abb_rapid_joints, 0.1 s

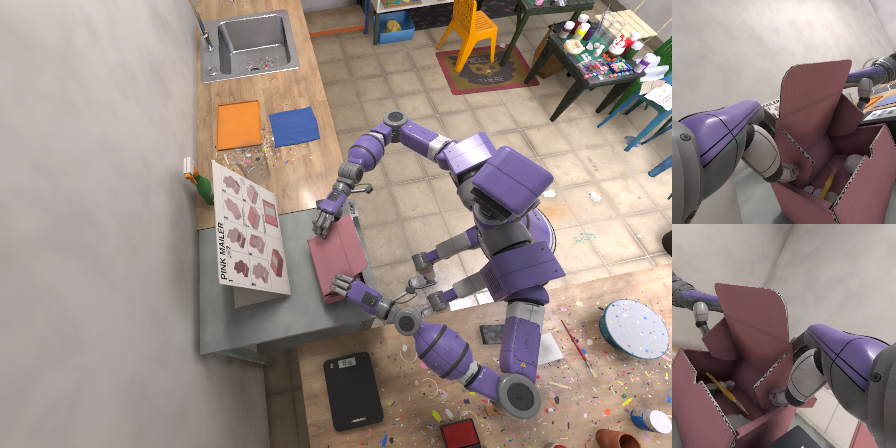R joints 96 66 -64 113 97 -14 -5, 571 -119 124, 39 60 -70, 58 42 69, 44, tips 15 17 125, 22 76 126, 4 76 125, -12 76 122. L joints -66 118 93 119 25 -15 73, 565 61 124, 42 -58 -70, -61 39 -69, 44, tips 15 -18 124, 21 -77 126, 4 -76 125, -13 -76 122. Torso joints 361. Base. Camera 633 324 1065, -9 -44 -89, -97 25 -3
T_ROB_R: MoveAbsJ [95.6,66.5,-64.1,113.0,97.1,-14.4,-4.9], vmax, fine, tool0;
T_ROB_R: g_MoveTo 43.9;
T_ROB_R: Set_thumb [14.6,17.0,124.6];
T_ROB_R: Set_index [21.7,76.1,126.0];
T_ROB_R: Set_middle [4.2,75.6,125.2];
T_ROB_R: Set_ring [-12.1,75.9,121.8];
T_ROB_L: MoveAbsJ [-65.9,118.4,93.0,119.4,24.5,-14.8,72.6], vmax, fine, tool0;
T_ROB_L: g_MoveTo 43.5;
T_ROB_L: Set_thumb [15.1,-17.6,124.4];
T_ROB_L: Set_index [21.1,-76.6,125.6];
T_ROB_L: Set_middle [3.6,-75.6,125.3];
T_ROB_L: Set_ring [-12.5,-76.2,121.7];
Set_torso [361.1];
Set_base [0.0,0.0,0.0];

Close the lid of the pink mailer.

T_ROB_R: MoveAbsJ [93.1,66.8,-63.2,113.6,98.5,-11.5,-9.5], vmax, fine, tool0;
T_ROB_R: g_MoveTo 42.3;
T_ROB_R: Set_thumb [14.6,17.7,124.5];
T_ROB_R: Set_index [20.7,74.1,125.0];
T_ROB_R: Set_middle [4.3,75.9,125.2];
T_ROB_L: MoveAbsJ [-66.2,118.1,91.5,120.1,9.3,-14.5,85.0], vmax, fine, tool0;
T_ROB_L: g_MoveTo 41.8;
T_ROB_L: Set_thumb [15.5,-18.3,124.4];
T_ROB_L: Set_index [21.0,-74.1,125.4];
Set_torso [360.0];
Set_base [0.0,-0.1,0.0];
